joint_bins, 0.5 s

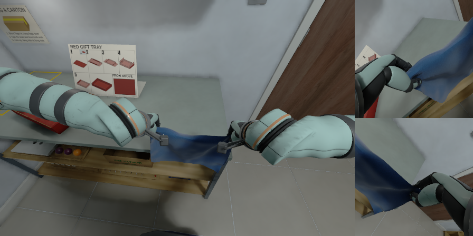R joints 87 60 -66 139 93 -116 135, 427 -114 951, 2 0 -100, 100 0 2, 0, tips 15 48 98, 19 62 109, 3 49 106. L joints 105 68 -87 140 86 -96 132, 431 131 951, 2 0 -100, -100 -1 -2, 0, tips 14 -36 102, 19 -47 105, 4 -46 104. Torso joints 194. Base. Head 8 36. Camera 178 12 1313, 67 11 -73, 14 -99 -3

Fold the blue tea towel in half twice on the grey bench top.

107 121 124 115 102 140 111 0 128 128 128 128 128 128 128 128 128 110 120 123 115 110 137 120 0 128 128 128 128 128 128 128 128 128 128 128 128 128 128 128
